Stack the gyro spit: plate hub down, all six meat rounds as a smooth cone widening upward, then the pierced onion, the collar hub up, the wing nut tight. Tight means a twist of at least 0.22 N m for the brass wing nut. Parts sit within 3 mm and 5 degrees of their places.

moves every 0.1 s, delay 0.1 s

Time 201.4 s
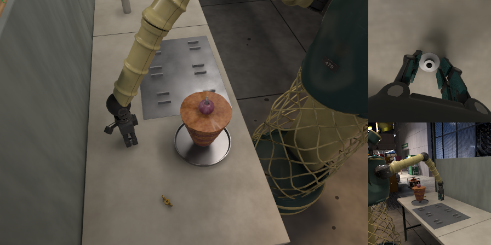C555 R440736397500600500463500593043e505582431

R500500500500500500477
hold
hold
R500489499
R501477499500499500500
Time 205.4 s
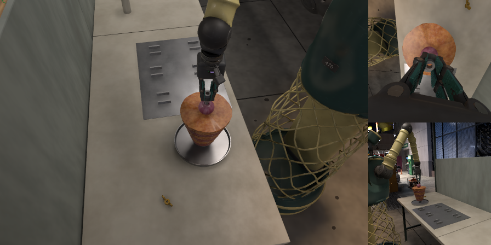C555 R519659394500600500400500502019e556506458

R500505500
R500505499
hold
hold
hold
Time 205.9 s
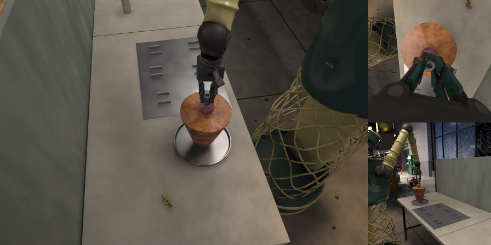C555 R519661393500600500400500502019e554507456

R501506501
R501513500
R501514500
R501511500
R501506500
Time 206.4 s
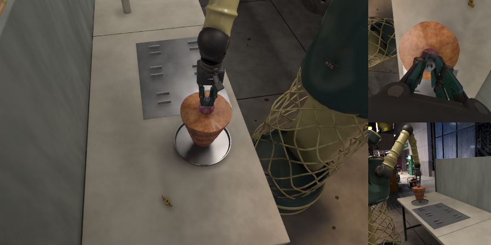C555 R519666394500600500400500502019e553509453

hold
R500500500
hold
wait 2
R500499500500500500521
hold
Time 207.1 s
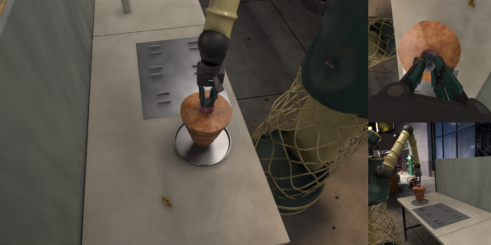C555 R519667394500600500400500502019e552509452

hold
hold
R501495499
R500485499
R499476498500499500506e506492520
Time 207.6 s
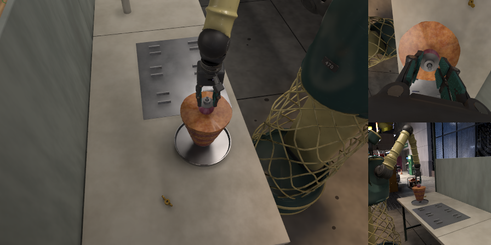C555 R519666393500600500400500502040e552509453

R499472497
R495477491500497500500
R489489480500493500500
R483500468500489499500
R479506460500486499500
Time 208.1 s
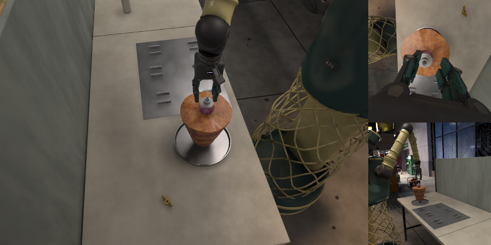C555 R516655387500600500400500494046e554507459

R476507457500485500500
R475505456500485501500
R475506456500485501500
R476509454499484500500
R477515455499485500500
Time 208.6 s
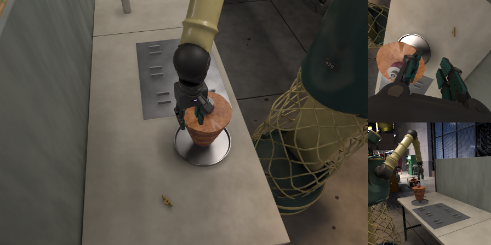C555 R502659364500600501406501466046e540520447

R478521457499486501500
R481528460499488501500
R484535464500489501500
R485541471499491501500
R487544478499494500500
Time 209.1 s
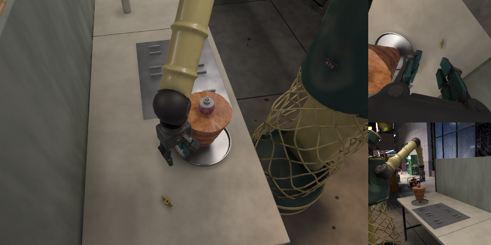C555 R492673342500600501417501444046e528539431

R489546484499495500500
R491547486499496501500e486537481
R492548487499496501500
R492550487499496501500
R491551487499497501500
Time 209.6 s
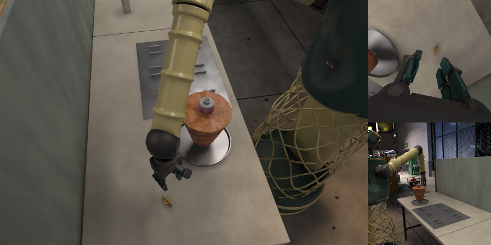C555 R486699333501600501423501437046e519561419

R492551487500497501500
R494548490
R499540493499499501500
R501530497
R501521499
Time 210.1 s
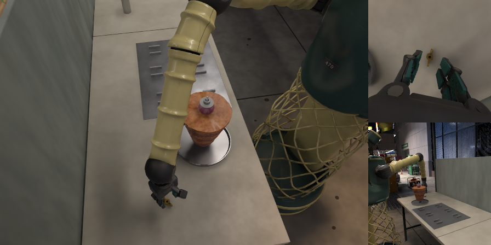C555 R483724327501600501425501434046e516583409

R501513500
R501505500
R501501500
hold
hold
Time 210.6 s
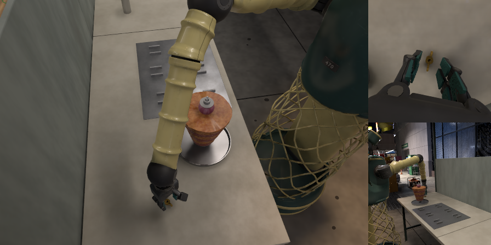C555 R483728327500600500425500434046e516587407

R500509500500498500500
R500517500500496500500
R500518500500496500500
R499513500500497500500
R500508500
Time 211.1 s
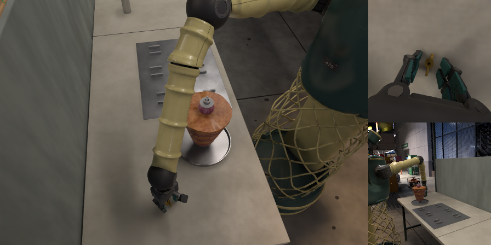C555 R483735327500600500428500430046e515592406

hold
hold
R500500500500500500460
R500500500500500500460
R500499500500500500460
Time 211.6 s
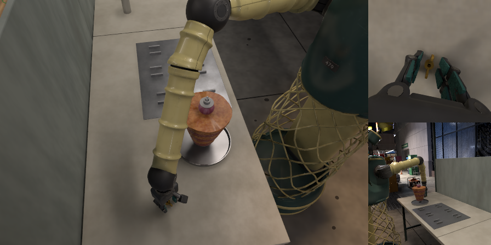C555 R483736327500600500429501430032e515594406

R501499500
hold
hold
hold
R500489500e499492505
R500476502500499500500e499482509
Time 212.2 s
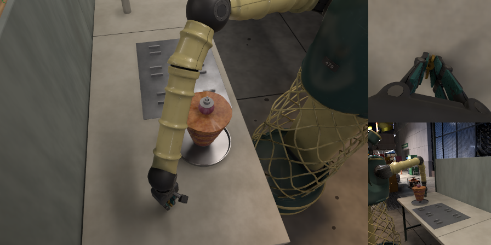C555 R483736327500600500429501430016e515593406

R503461507500496500500e500467514
R507452512500493500500e500459520
R509447516500488500500
R512449519501484499500
R513451521501483499500
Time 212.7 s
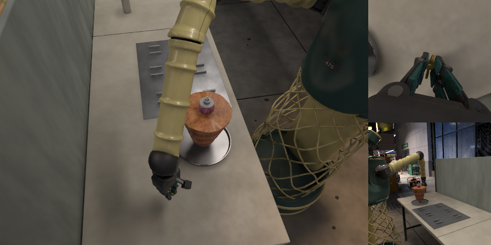C555 R485715332499600499437499422016e515575415

R514454522501482499500
R513454523501481499500
R511453523501482499500
R511452523500482499500e501471540
R511452524500482500500e502473542
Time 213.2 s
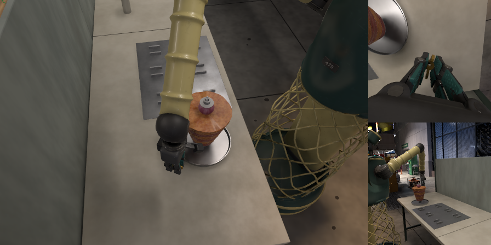C555 R492689344500600500467500406016e517554432

R511451523501482500500
R512451524501481499500
R515455528501482499500
R517461534501482499500
R520471539501483499500
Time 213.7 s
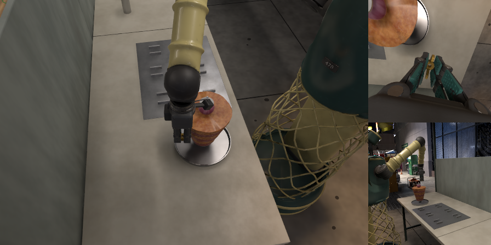C555 R499663357499600500501500400016e520539456

R523480543501484499500e505488549
R526493546501486499500e504492548
R526503547501489499500e504495543
R523507541501491499500e504498536
R521506534500492500500e504499530
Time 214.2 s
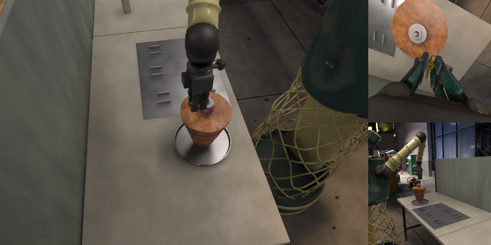C555 R511655381500600500528500404016e524532481

R517505526501494500500
R512502519
R507501509501499499500
R502500502
hold
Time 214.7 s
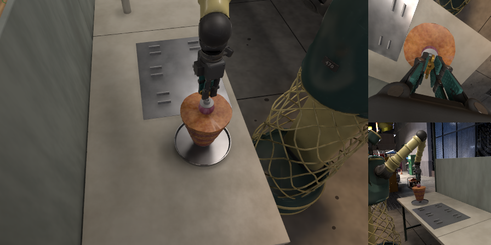C555 R519657394500600500537500407016e526531492

hold
R501500500
R501503500
R501506501
R501507501
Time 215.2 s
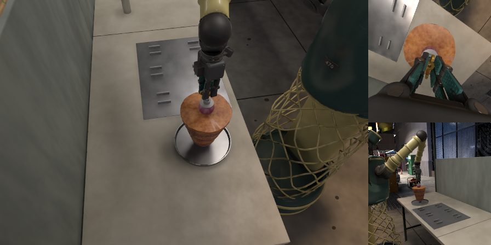C555 R519658394500600500537500407016e525531492

R500506500
R500506500
R500506500
R500506500
R500505500
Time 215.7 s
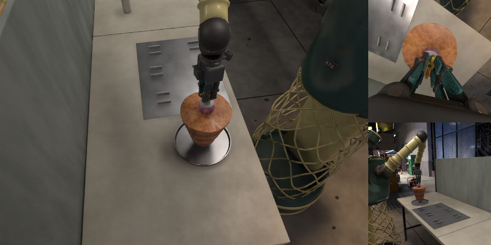C555 R519661394500600500537500407016e524532491

R500505500
R500506500
R500505501
hold
hold
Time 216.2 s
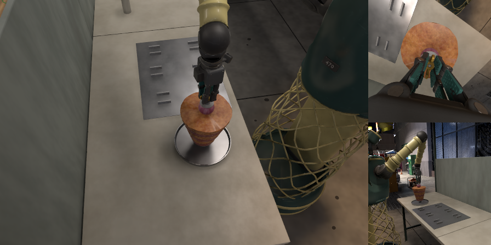C555 R519663394500600500537500407016e524533489

R500504501500522500500
R501503501500545500500e515481482
R501503501501553500500
R501502501501554500500
R501501501501555500500
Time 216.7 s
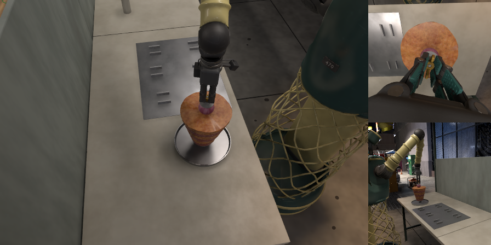C555 R519663394500600499475500403016e529526484

R501501501501554500500
R501501501501554500500e528477467
R501501501501555500500
R501501501501554500500
R501501500501554500500
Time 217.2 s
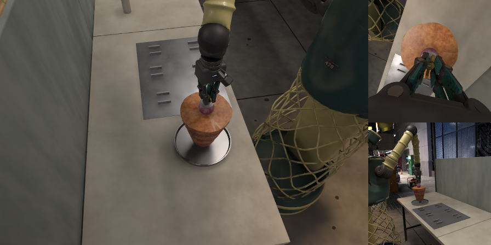C555 R519663394500600499404500472016e544513467

R501501500501554500500
R501502500501554500500
R502502501501554500500
R502502500501554500500
R501502500501554499500
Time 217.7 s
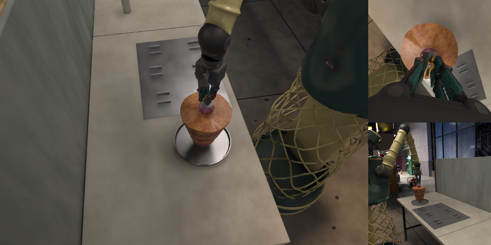C555 R519663394500600499425500567016e560506447

R501502500500554499500
R501502500500554500500
R501502500501554500500
R501502500501554500500e524504466
R501502500500551500500
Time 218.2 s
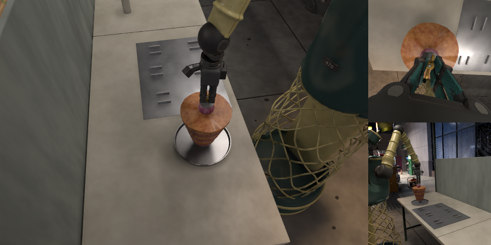C555 R519663394500600499518501598016e574505429

R501502500500532500500
hold
R501502500501502500500
hold
hold
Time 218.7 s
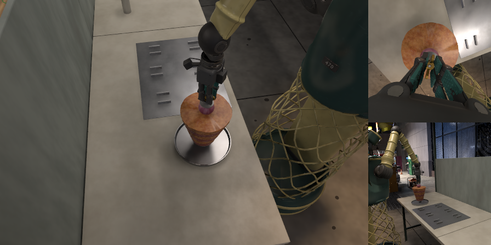C555 R519663394499600500553501585016e581506421

R500500500500500500500
hold
hold
hold
R500500500500500500540
R500500500500500500540
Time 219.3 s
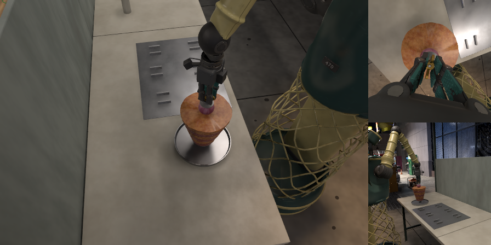C555 R519663394499600500553501585016e581506421

R500500500500500500540
R500500499500500500530
hold
hold
R501500500500499500500
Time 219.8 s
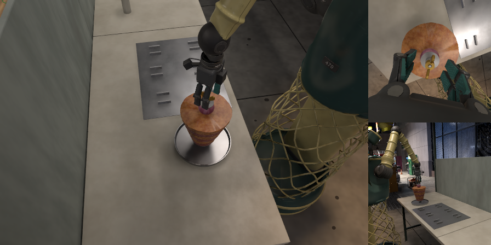C555 R519663394500600500553500585069e581506421

R501500500500482500500
R501500500500459500500
R500501501500448500500
R500501501500446500500
R500500500500446500500
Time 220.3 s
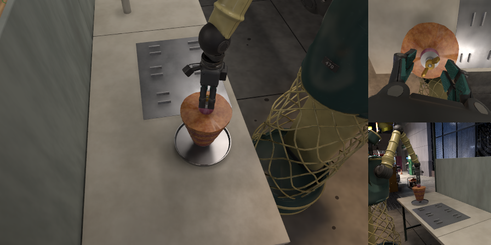C555 R519664394500600500505500600069e574505430

R501500499500446500500
R501500500500446500500
R501500500500446500500
R500500500500446500500
R500500500500447500500
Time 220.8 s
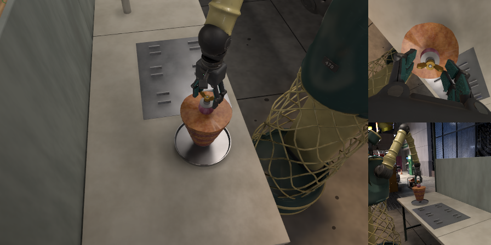C555 R519664394500600500416500554069e559506448

R500500500500447500500
R500500500500446500500e469517536
R501501500500445500500
R500501500500448500500
R500500500500465500500
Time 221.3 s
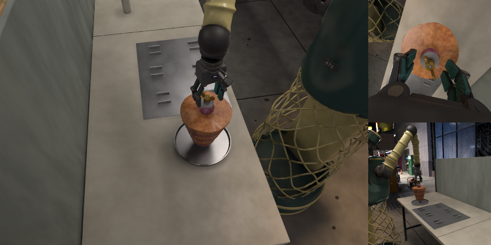C555 R520664394500600500411500455069e543514467

R500500500500487500500
R502500499500498500500
R502500499500500500460
R500500500500501500460
R499500501500501500460
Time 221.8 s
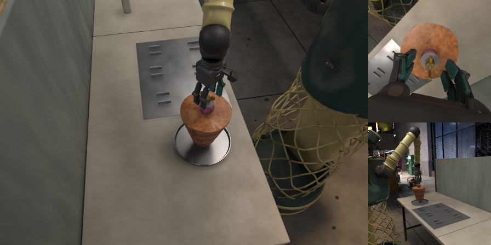C555 R520664394500600500430500429065e538518473

R500499500500500500460
R501499499500500500476
hold
R502500500500502500500
R502500500500519500500e508493491
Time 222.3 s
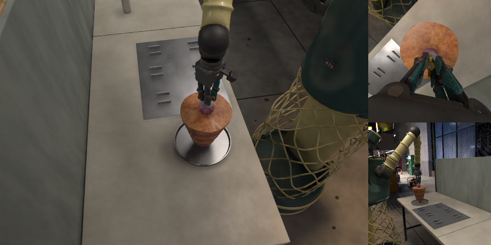C555 R519664394500600500429500429016e538517473

R502500500500541500500
R502500499500552500500
R502500499501555500500
R501499499501555500500
R501499500500555500500
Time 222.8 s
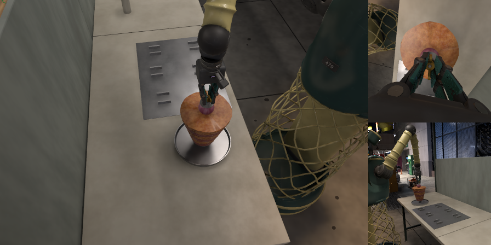C555 R519664394500600500400500493016e549510460

R501499500500555500500
R501499500501555500500
R501499500501555500500
R501499500500555500500
R501499500501555500500
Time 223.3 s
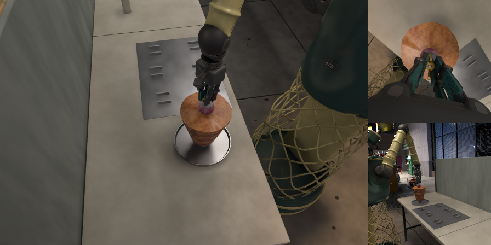C555 R519664394500600499445501583016e564505441

R500499500501554500500
R501499500500554500500e525502468
R501499500501554500500
R501499500501535500500
R501499500500514500500
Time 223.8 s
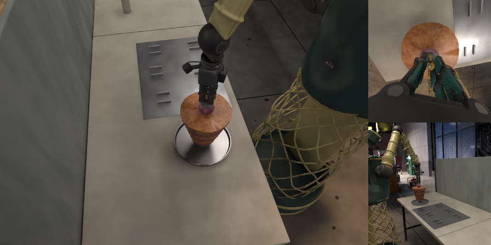C555 R519664394500600499544501590016e578505423

hold
hold
R501499500500499500540
R501499500500499500540
R501499500500499500540
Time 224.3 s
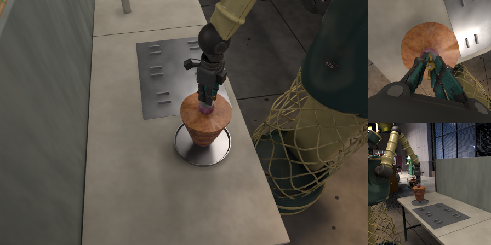C555 R519664394500600499555501583021e580506420

R500500500500499500527
hold
hold
R500500500500492500500
R501500500501470500500
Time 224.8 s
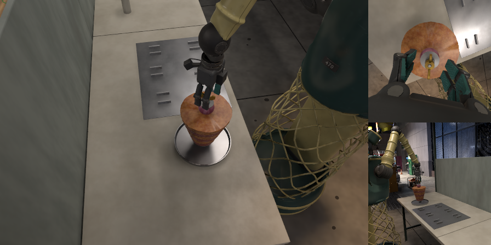C555 R520664394500600499554501584069e580506421

R501500500500452500500
R500500500500447500500
R500500500500445500500
R500500499500446500500
R500500499500446500500
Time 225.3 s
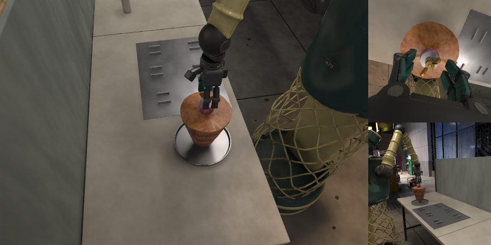C555 R520664394500600500475500597069e569505434

R500500500500446500500e471506536
R500500501500446500500
R500500501500446500500
R500500500500447500500
R500500499500447500500
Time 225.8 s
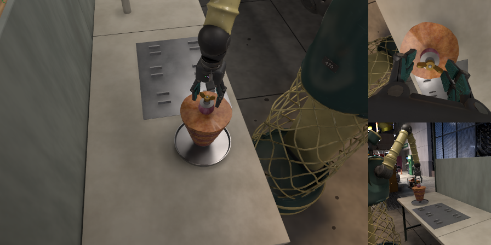C555 R519664394500600500404500527069e554508454

R500500500500446500500
R500500500500446500500
R500500500500455500500
R501500500500476500500
R501499499
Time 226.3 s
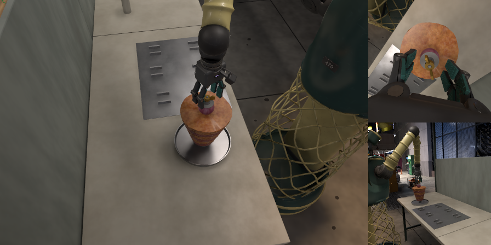C555 R519664394500600500424500435069e539517472

hold
R501500500500501500460
R500501500500500500460
R500500500500500500460e498502502
R500499500500500500460
